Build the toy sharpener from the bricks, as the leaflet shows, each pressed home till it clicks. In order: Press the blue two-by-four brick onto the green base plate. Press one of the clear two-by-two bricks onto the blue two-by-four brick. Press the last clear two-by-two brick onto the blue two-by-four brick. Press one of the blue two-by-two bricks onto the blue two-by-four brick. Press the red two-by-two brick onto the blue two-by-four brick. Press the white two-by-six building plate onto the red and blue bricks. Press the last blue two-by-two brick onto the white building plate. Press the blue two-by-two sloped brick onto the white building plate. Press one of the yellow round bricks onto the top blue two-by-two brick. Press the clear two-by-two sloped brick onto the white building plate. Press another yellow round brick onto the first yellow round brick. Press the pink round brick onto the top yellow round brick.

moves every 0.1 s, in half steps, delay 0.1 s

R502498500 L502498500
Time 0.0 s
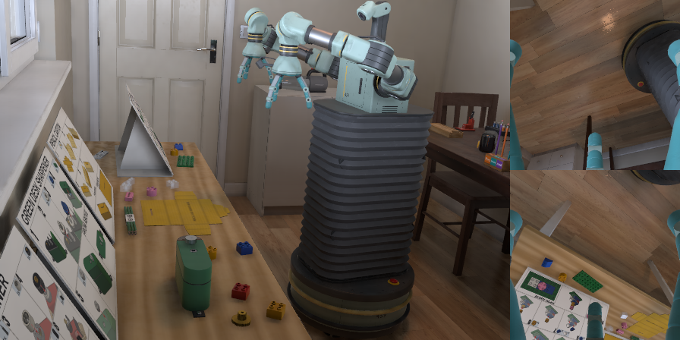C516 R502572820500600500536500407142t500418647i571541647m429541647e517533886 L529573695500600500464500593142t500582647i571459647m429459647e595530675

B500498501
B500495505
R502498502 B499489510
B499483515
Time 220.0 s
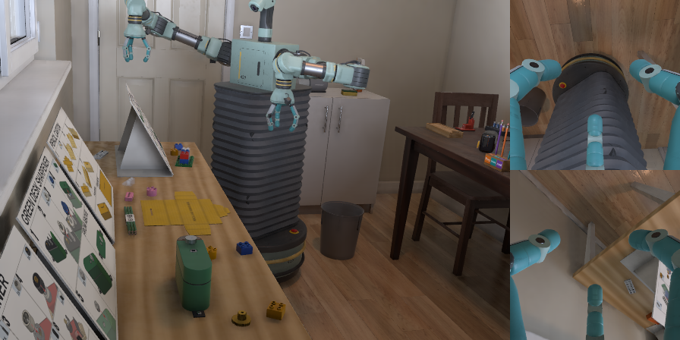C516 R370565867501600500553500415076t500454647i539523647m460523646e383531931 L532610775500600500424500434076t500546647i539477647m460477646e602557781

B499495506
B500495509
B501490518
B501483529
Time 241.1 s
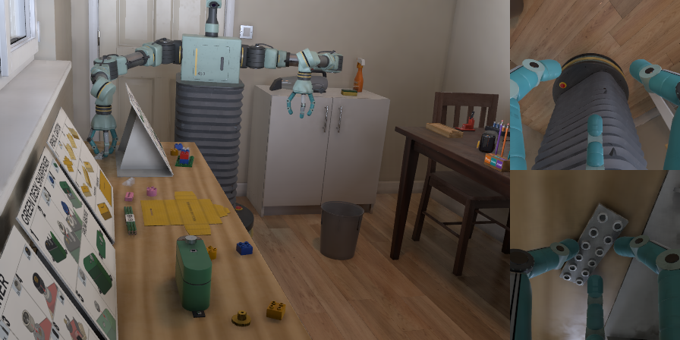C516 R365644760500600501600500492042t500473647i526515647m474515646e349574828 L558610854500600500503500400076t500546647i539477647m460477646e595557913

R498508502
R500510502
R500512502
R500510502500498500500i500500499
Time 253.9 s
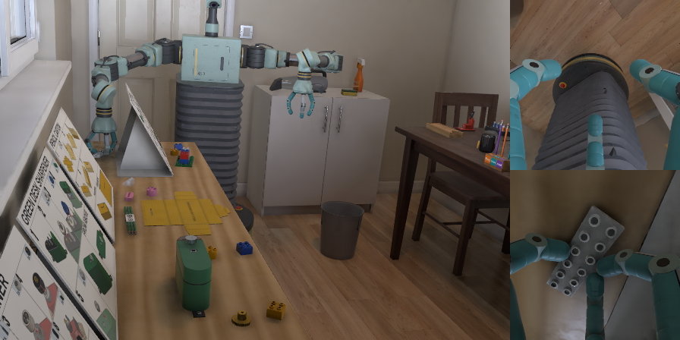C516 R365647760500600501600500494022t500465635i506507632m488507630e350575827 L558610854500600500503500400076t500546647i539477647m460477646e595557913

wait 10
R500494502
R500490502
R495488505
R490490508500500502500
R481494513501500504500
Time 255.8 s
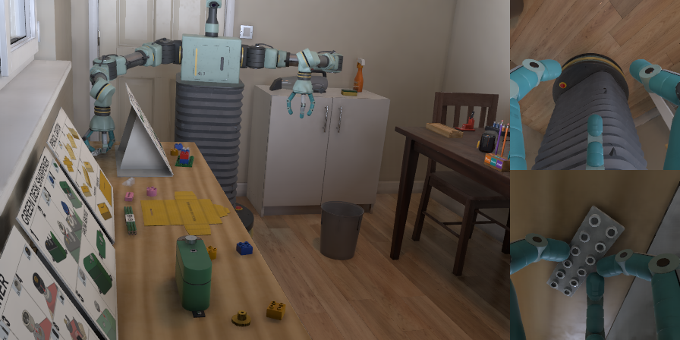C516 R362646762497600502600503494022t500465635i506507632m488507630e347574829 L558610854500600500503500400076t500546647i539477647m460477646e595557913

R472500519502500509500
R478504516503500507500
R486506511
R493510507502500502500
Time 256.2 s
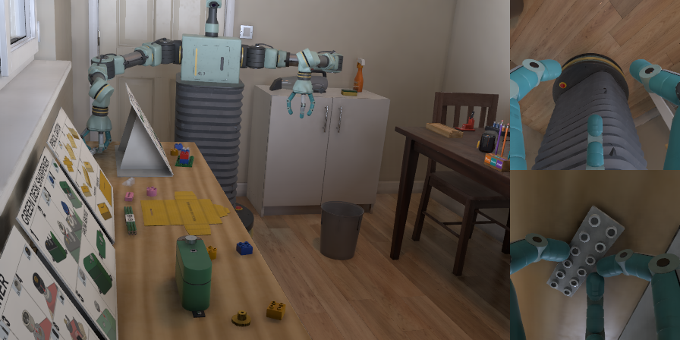C516 R357646764492600503599508494022t500465635i506507632m488507630e345573830 L558610854500600500503500400076t500546647i539477647m460477646e595557913

R495510503
R498508502
R500508502
R500508502
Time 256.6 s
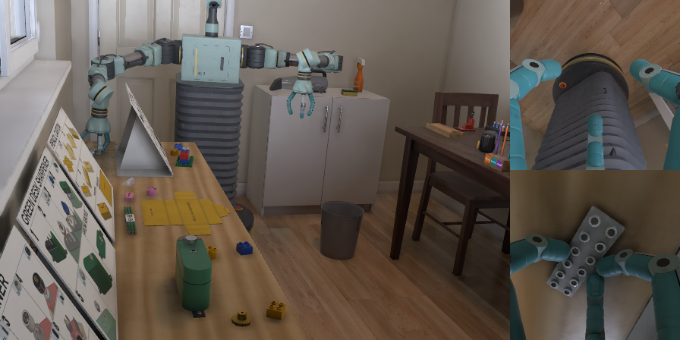C516 R356648765491599504599509494022t500466635i505507632m488507630e345574830 L558610854500600500503500400076t500546647i539477647m460477646e595557913

R500510502
R500510502500500500500
R500510502
R500510502
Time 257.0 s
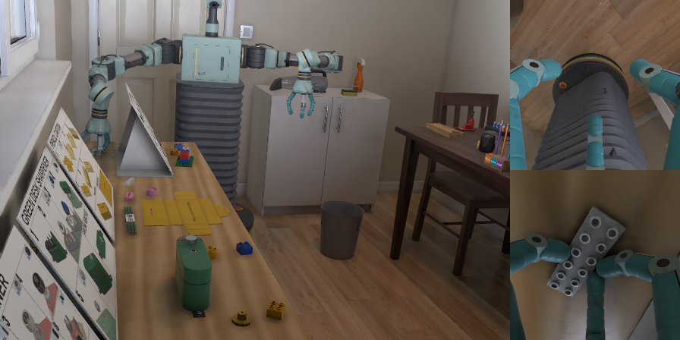C516 R356648765490599504599510494022t500466633i505508632m488508630e346574830 L558610854500600500503500400076t500546647i539477647m460477646e595557913

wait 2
R500506502
R500502502
R500498502
R500494502
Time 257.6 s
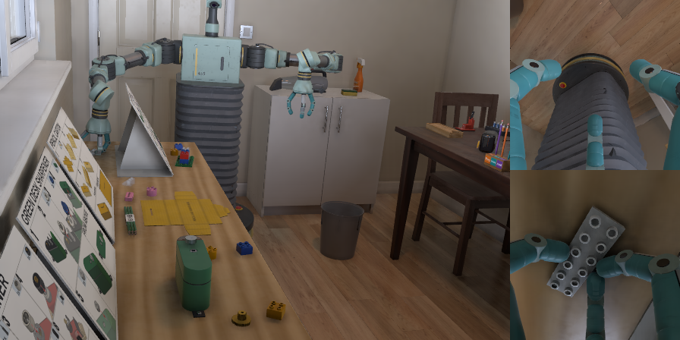C516 R356649765490599504599511493022t500465633i505508632m488508630e346574830 L558610854500600500503500400076t500546647i539477647m460477646e595557913

R500488502
R500484502
R499478504
R501478504
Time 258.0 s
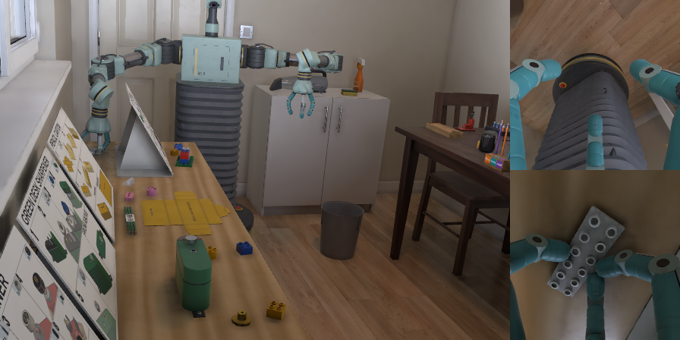C516 R356647765490599504599510494022t500466634i505508632m488507630e345574830 L558610854500600500503500400076t500546647i539477647m460477646e595557913

R501482504
hold
hold
hold
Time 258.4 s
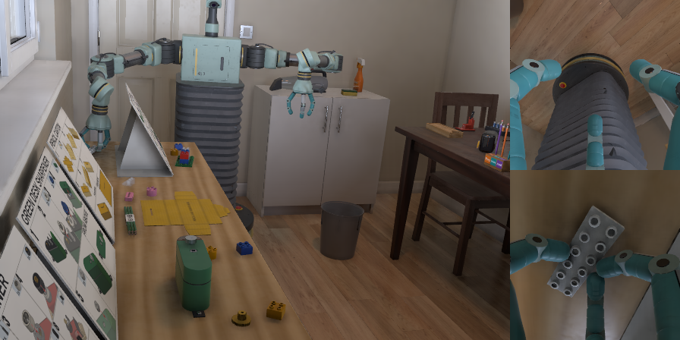C516 R356645765490599504599510494022t500466634i505508632m488507630e345572830 L558610854500600500503500400076t500546647i539477647m460477646e595557913

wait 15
R500488502
R500478502
R500460500
R498444502
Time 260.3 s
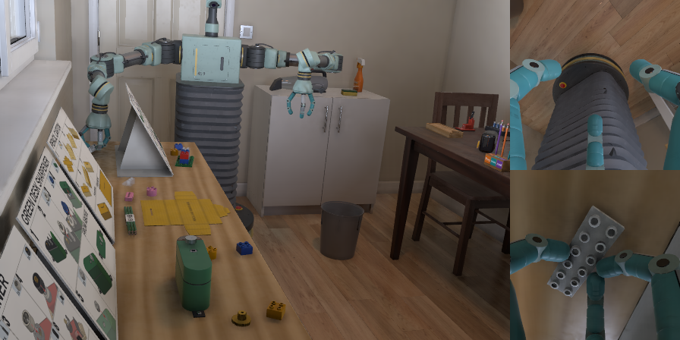C516 R356643765490599504599510494022t500466634i505508632m488507630e344572830 L558610854500600500503500400076t500546647i539477647m460477646e595557913

R496426501
R495414503
R500406502
R502402502
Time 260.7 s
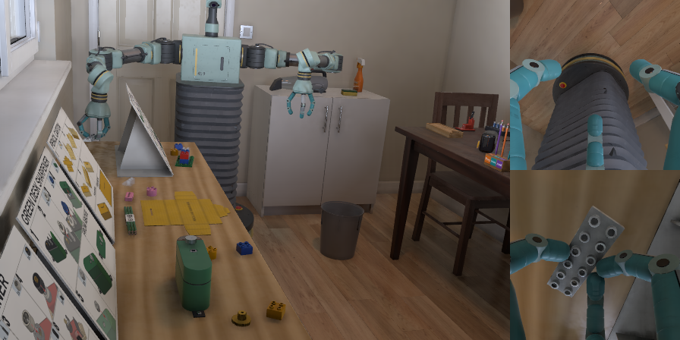C516 R356631765490599503599510494022t500466634i505508632m488507630e343566831 L558610854500600500503500400076t500546647i539477647m460477646e595557913

R502400502500500498500
R502396500498500498500
R499392504499500496500
R497390507499498496500
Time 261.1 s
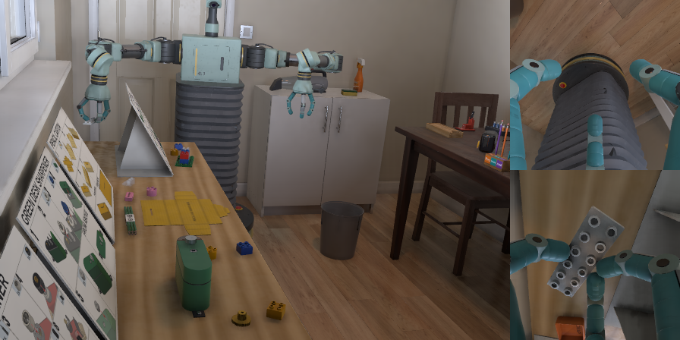C516 R356615765491600503599509494022t500466634i505507632m488507630e342557831 L558610854500600500503500400076t500546647i539477647m460477646e595557913

R498386510499498494500
R500386508499498494500
R501390504499498494500
R500394500499498496500
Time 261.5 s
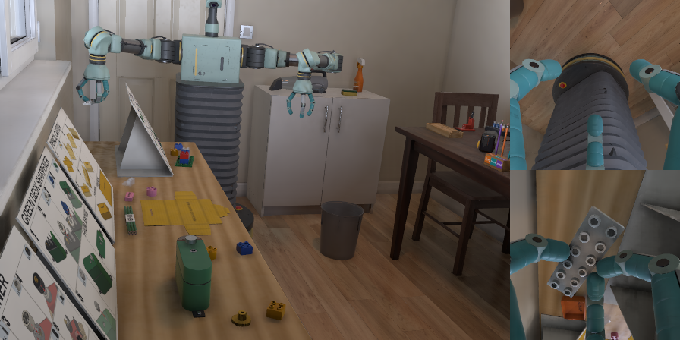C516 R356596766495600502600505495022t500466634i505507632m488507630e341547832 L558610854500600500503500400076t500546647i539477647m460477646e595557913

R498398502499498496500
R499398506497498495500
R507402507497498493500
R517410509
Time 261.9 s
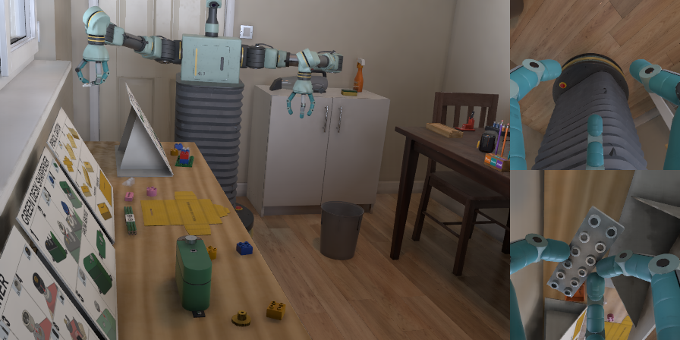C516 R356579766498600501600502496022t500466634i505507632m488507630e343537833 L558610854500600500503500400076t500546647i539477647m460477646e595557913

R535428509
R553444508500500498500
R571464510
R583478512
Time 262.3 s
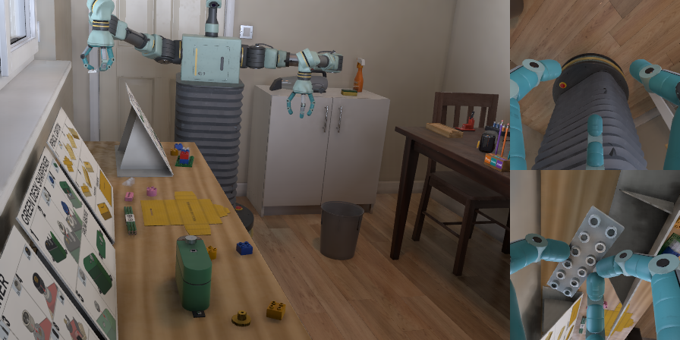C516 R362568767500600500600500496022t500466634i505507632m488507630e347529833 L558610854500600500503500400076t500546647i539477647m460477646e595557913

R593488516
R599494517
R603498516
R603500514e538512473
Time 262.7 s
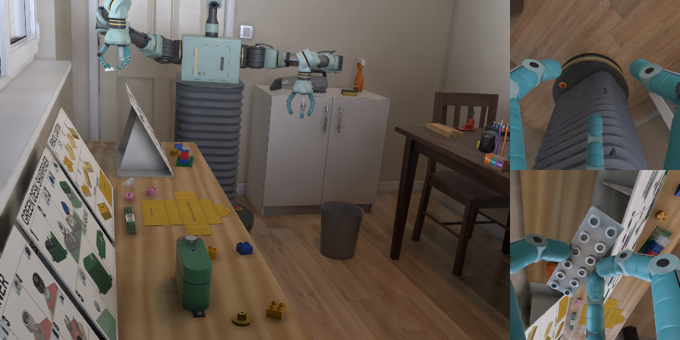C516 R378566769500600501600500496022t500466634i505507632m488507630e351528831 L558610854500600500503500400076t500546647i539477647m460477646e595557913

R603498516
R602496518
R602496520
R600496520
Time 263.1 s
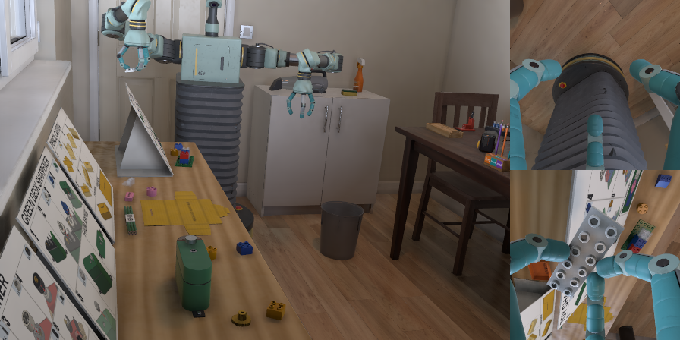C516 R395566771500600501600500496022t500466634i505507632m488507630e357529827 L558610854500600500503500400076t500546647i539477647m460477646e595557913

R598498519
R597500517
R599502515
R598508509500498500500
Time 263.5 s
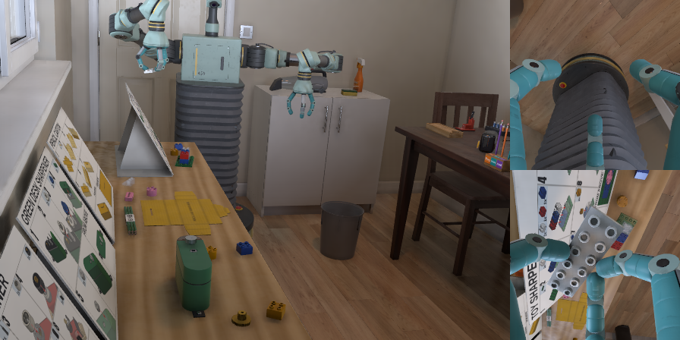C516 R412566774500600501600500496022t500466634i505507632m488507630e365529823 L558610854500600500503500400076t500546647i539477647m460477646e595557913

R591520502500496502500
R581534493501494504500
R569548481501492506500
R561560471502490509500
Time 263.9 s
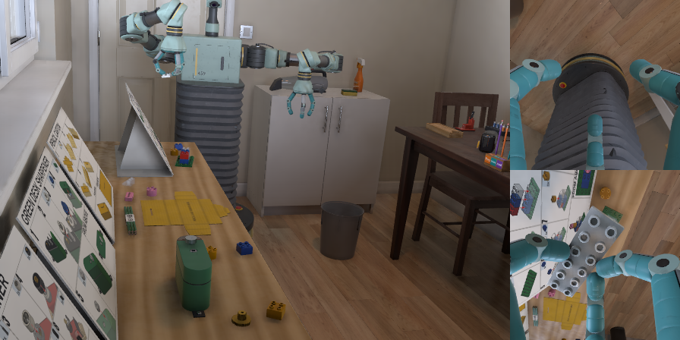C516 R428570774498600501600502498022t500466634i505507632m488507630e377530819 L558610854500600500503500400076t500546647i539477647m460477646e595557913

R556568466502488511500
R552572463502488511500
R550576461502488513500
R548578461500488510500
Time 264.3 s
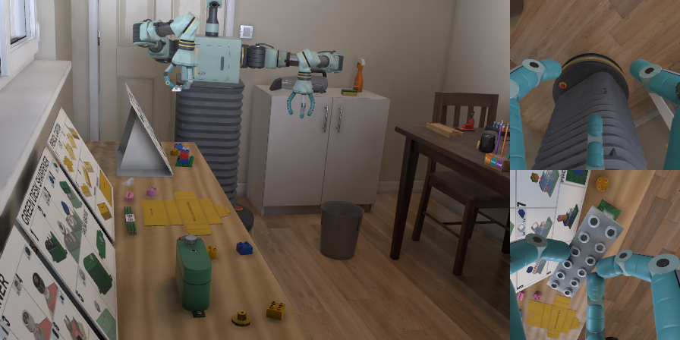C516 R437581768492600503600508505022t500466634i505507632m488507630e391535816 L558610854500600500503500400076t500546647i539477647m460477646e595557913

R542582463500488510500
R532586472500490508500
R518590481
R508592489499496504500
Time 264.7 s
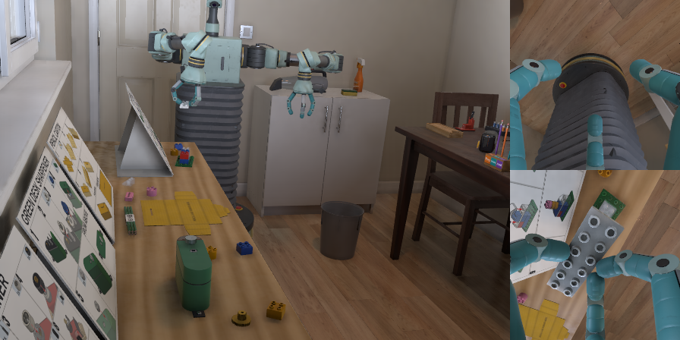C516 R444596762485599503598514512022t500466634i505507632m488507630e406542814 L558610854500600500503500400076t500546647i539477647m460477646e595557913

R499596496
R496596501
R493596503
R495592505
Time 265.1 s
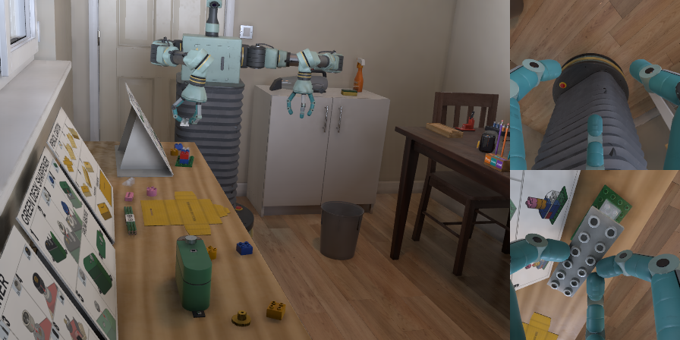C516 R445612761484599503598516513022t500466634i505507632m488507630e409553814 L558610854500600500503500400076t500546647i539477647m460477646e595557913

R497582506
R497570504
R498554502
R500540502
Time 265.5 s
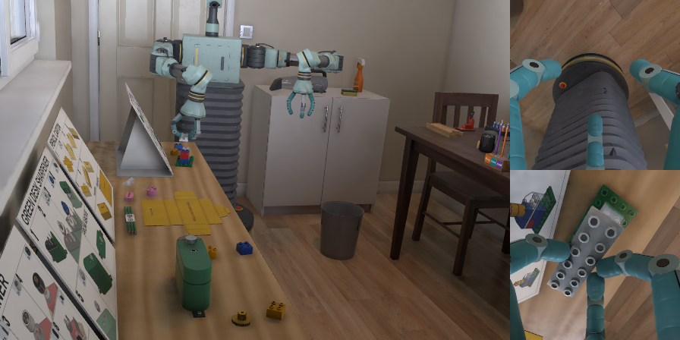C516 R445626761484599503598515513022t500466634i505507632m488507630e408562813 L558610854500600500503500400076t500546647i539477647m460477646e595557913

hold
R497508504
hold
hold
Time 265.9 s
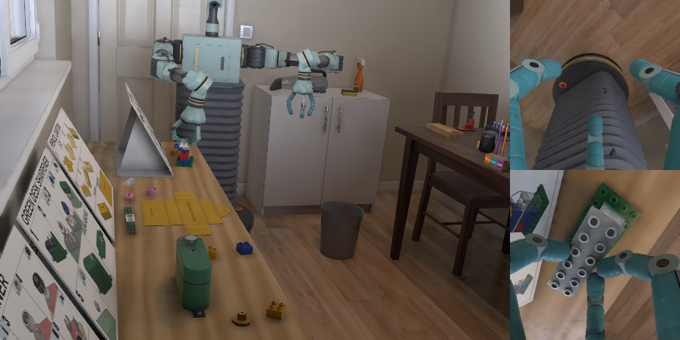C516 R445630761484599503598515513022t500466634i505507632m488507630e409565814 L558610854500600500503500400076t500546647i539477647m460477646e595557913

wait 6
R497500504500502500500
R499502504
R503506505498504500500
R507510505498506500500
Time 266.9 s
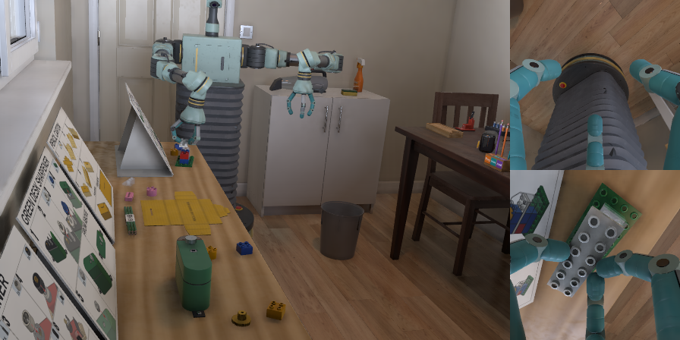C516 R445631761484599503598515512022t500466634i505507632m488507630e409566814 L558610854500600500503500400076t500546647i539477647m460477646e595557913

R507514505498506500500
R505516505500506502500
R501516504
R499514504500502500500
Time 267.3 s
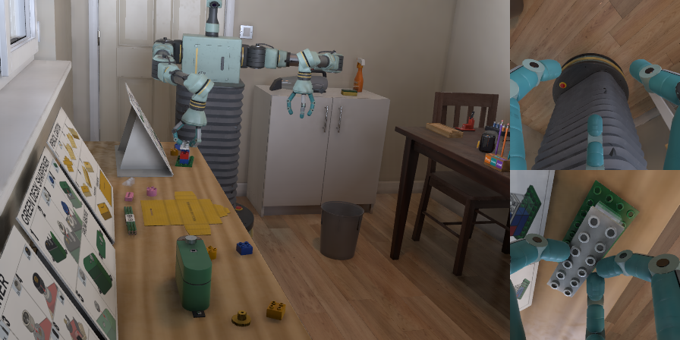C516 R446633761484599503598516509022t500466634i505507632m488507630e411567814 L558610854500600500503500400076t500546647i539477647m460477646e595557913

R497512504
R497508504
R497504504
hold
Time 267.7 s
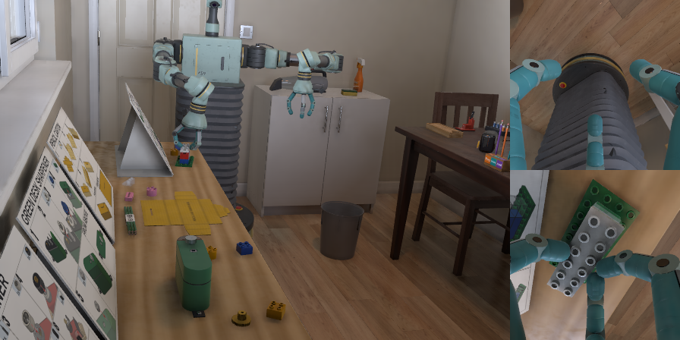C516 R446636761484599503598516508022t500466634i505507632m488507630e412569815 L558610854500600500503500400076t500546647i539477647m460477646e595557913

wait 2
R497498504
hold
R496500501
R498500502
hold
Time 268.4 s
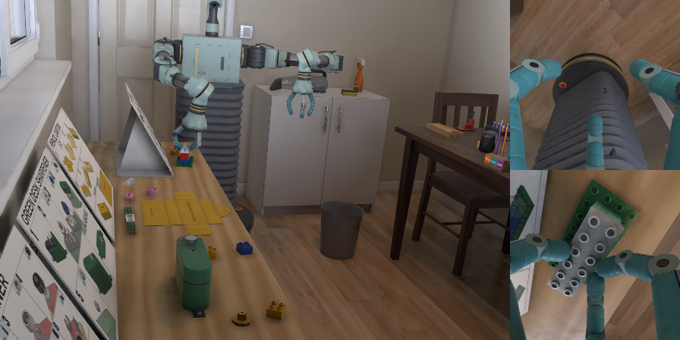C516 R446636761484599503598516508022t500466634i505507632m488507630e412569815 L558610854500600500503500400076t500546647i539477647m460477646e595557913

R499502504
hold
hold
R497504504
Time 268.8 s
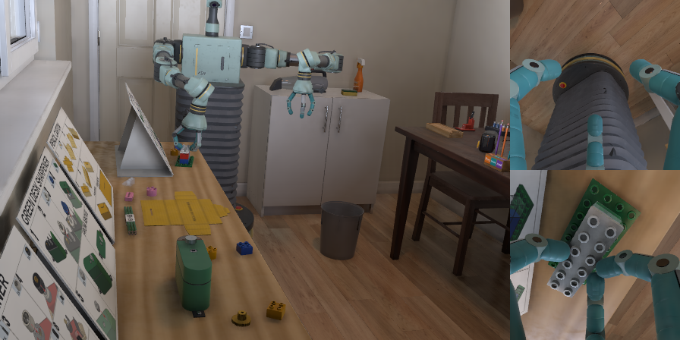C516 R446636761484599503598516508022t500465634i505507631m488507630e413569815 L558610854500600500503500400076t500546647i539477647m460477646e595557913

R498506502
R495510503
R495512503
R495514503
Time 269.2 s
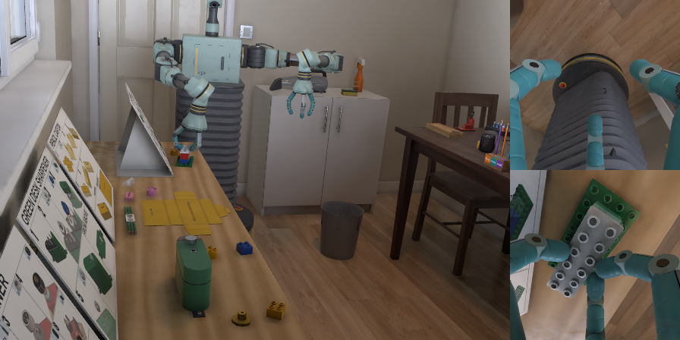C516 R446637761484599503598516508022t500465634i504507631m488507630e413569815 L558610854500600500503500400076t500546647i539477647m460477646e595557913

R495516503
R497518504
R498518502
R498518502
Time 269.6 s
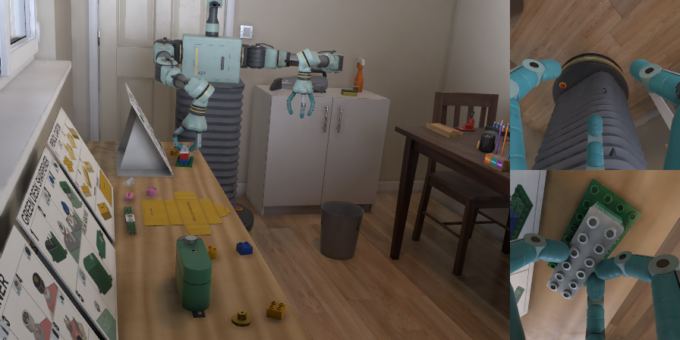C516 R446637761483599502598517507022t500465633i504507630m488508630e414570815 L558610854500600500503500400076t500546647i539477647m460477646e595557913

hold
R498516502500498498500
hold
hold
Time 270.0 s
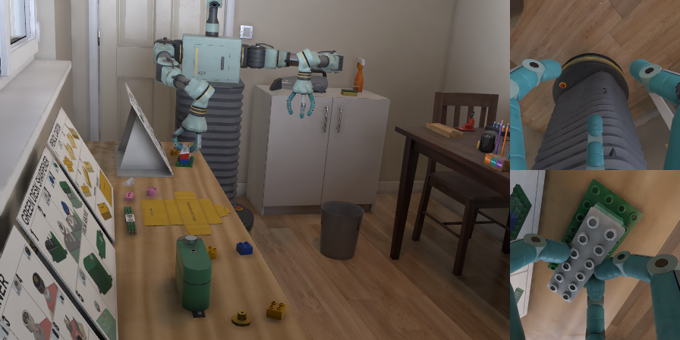C516 R446638761483598502598517507021t500465632i503506629m488507630e414570815 L558610854500600500503500400076t500546647i539477647m460477646e595557913

hold
R497508504
R497504504
R497500504
R497498504
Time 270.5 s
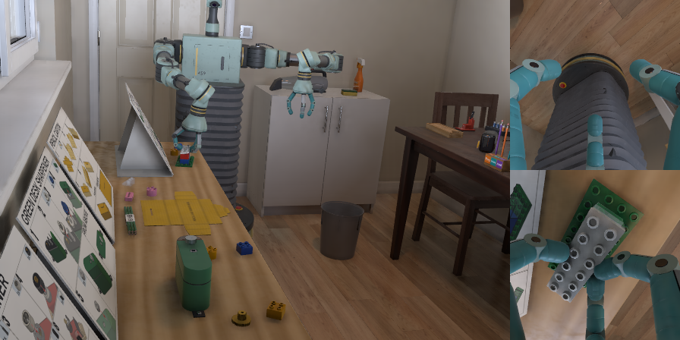C516 R446638761483598502598517508021t500465633i503506629m488507630e414570815 L558610854500600500503500400076t500546647i539477647m460477646e595557913

hold
hold
hold
Rt500504501i502498502m498501502
Rt500498508i516506511m487507510
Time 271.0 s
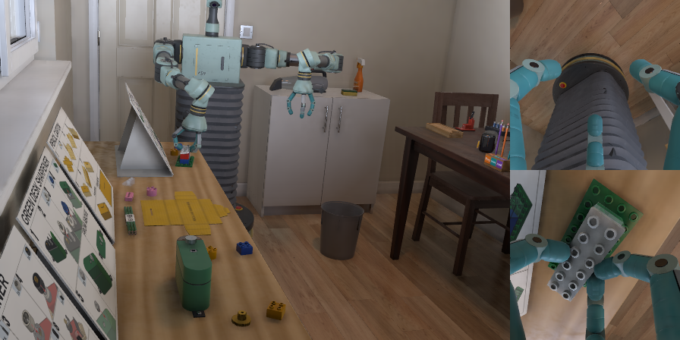C516 R446638761483599502598517508020t500466633i503506630m488507630e413570815 L558610854500600500503500400076t500546647i539477647m460477646e595557913

Rt500490511i533516515m477512513
Rt500484511i534516512m475514512
Rt500485506i527514506m480511507
Rt500493502i514507502
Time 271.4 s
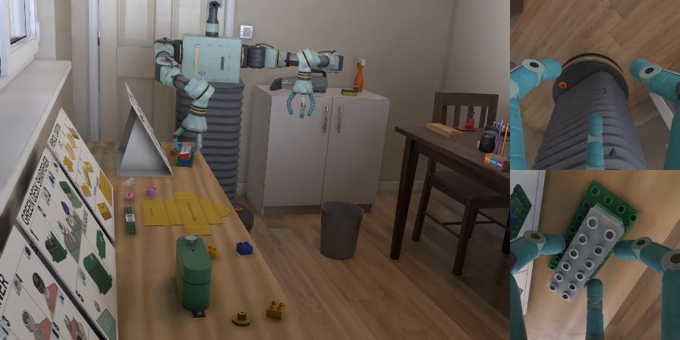C516 R446638761483599503598516508061t500456644i530518645m468518643e413570815 L558610854500600500503500400076t500546647i539477647m460477646e595557913

R497494504t500499500i506503501
hold
hold
hold
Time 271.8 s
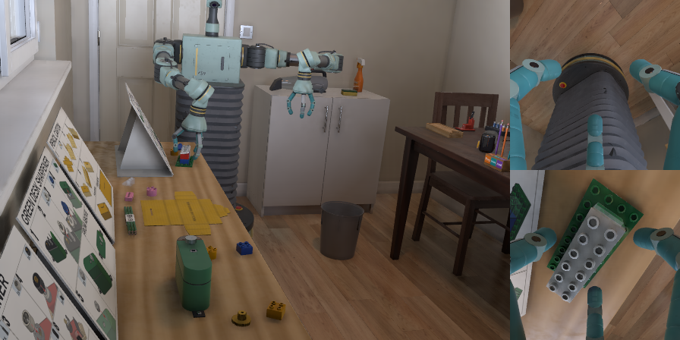C516 R446638761484599502598516508083t500450646i543525647m457524646e413570815 L558610854500600500503500400076t500546647i539477647m460477646e595557913

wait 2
R497496504e508508502
R497494504
R497494504
R497490504
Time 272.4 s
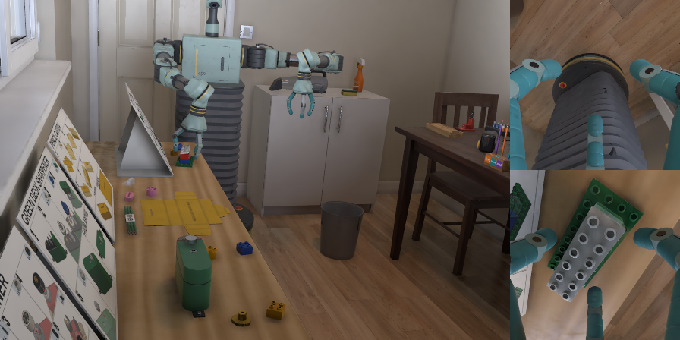C516 R446638761484599503598516508083t500450646i543525647m457524646e413571815 L558610854500600500503500400076t500546647i539477647m460477646e595558913

R497488504
R497488504
R497488504
R497490504
